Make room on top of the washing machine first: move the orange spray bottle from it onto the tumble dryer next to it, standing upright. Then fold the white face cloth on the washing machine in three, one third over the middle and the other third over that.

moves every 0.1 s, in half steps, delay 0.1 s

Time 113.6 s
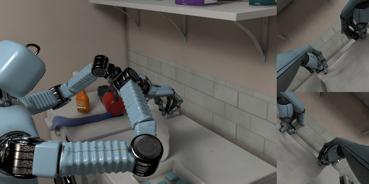C520 R518624539509599505582490557000t516578627i525594628m507595628r489591622l473593606e496618449 L499625578509600504407510465001t516424626i525407627m507406627r489410622l473407606e401623591

R519516508 L518516509
R520518510 L520518510
R523520510 L520522510
R527522511 L523524510
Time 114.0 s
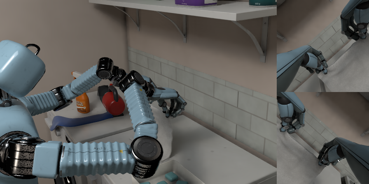C520 R523629542509599505582490557000t516578627i525594628m507595628r489591622l473593606e495620449 L504630581509600504407510465001t516424626i525407627m507406627r489410622l473407606e403625589

R529524512 L527524511
R527526514 L529524512
R530526516 L527526514
R532528517 L529528515
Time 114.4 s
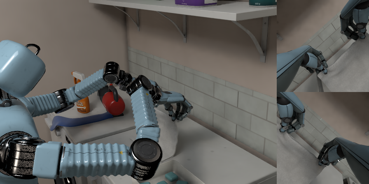C520 R530634545508600505582490557000t516578627i525594628m507595628r489591622l473593606e495623451 L510636583508600504407509465001t516424626i525407627m507406627r489410622l473407606e406628588

R533528516 L532526515
R534528514e496504505 L532526515
R534528514 L532528515
R530526516 L529530515
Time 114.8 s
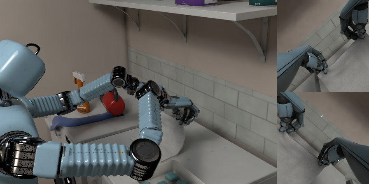C520 R536640548508600505582490557000t516578627i525594628m507595628r489591622l473593606e494624452 L516641586508600504407509465001t516424626i525407627m507406627r489410622l473407606e408629586

R530528516 L529530515
R533528513 L530528516
R530528513 L529526515
R527528514 L525524514
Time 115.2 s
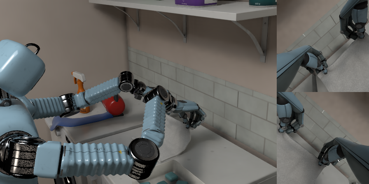C520 R544647552508600505582490557000t516578627i525594628m507595628r489591622l473593606e493625456 L524649590508600504407509465001t516424626i525407627m507406627r489410622l473407606e413631582

R526526513 L524522511
R523522510 L524520511
R521520509 L523520510
R520520510 L521518509
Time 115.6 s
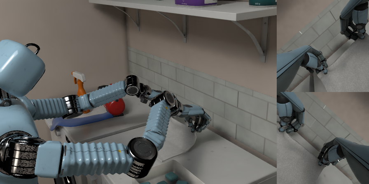C520 R549652554508600505582490557000t516578627i525594628m507595628r489591622l473593606e492626459 L529653593508600504407509465001t516424626i525407627m507406627r489410622l473407606e416632580

R520518510 L517516508
R517512508 L512514507
R509506505 L506506502
L501500498
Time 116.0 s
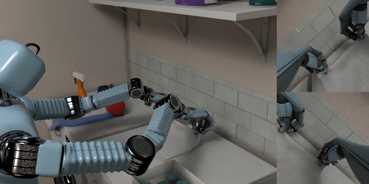C520 R553656557508600505582490557000t516578627i525594628m507595628r489591622l473593606e490626463 L533657594509600504407509465001t516424626i525407627m507406627r489410622l473407606e419632578

hold
hold
R494496498 L494494498501500498500
R488490496501500498500 L491490495
